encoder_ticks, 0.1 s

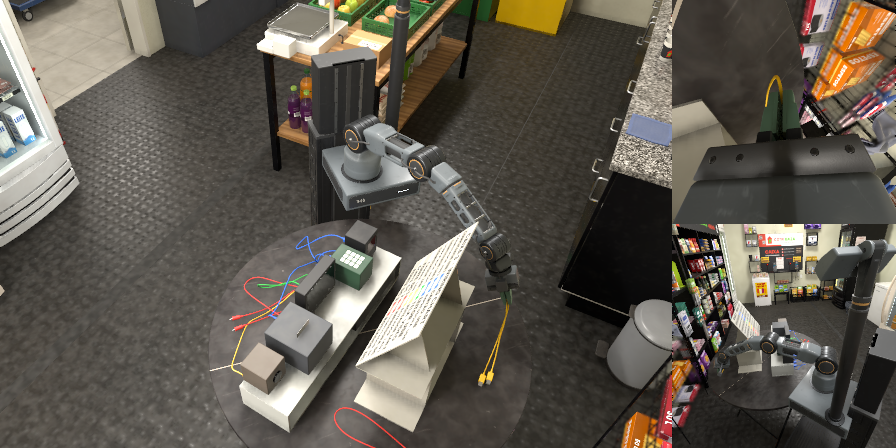R joints -19 71 46 2 33 52, 739 234 125, 47 18 -87, 47 78 41, 3. Torso joints 520. Base. Camera 1545 -642 1535, -66 24 -72, 33 94 1
1835,2861,2569,2074,2420,2638,3,520,0,0,2048

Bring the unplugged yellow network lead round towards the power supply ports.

1837,2837,2570,2072,2448,2645,0,520,0,0,2048
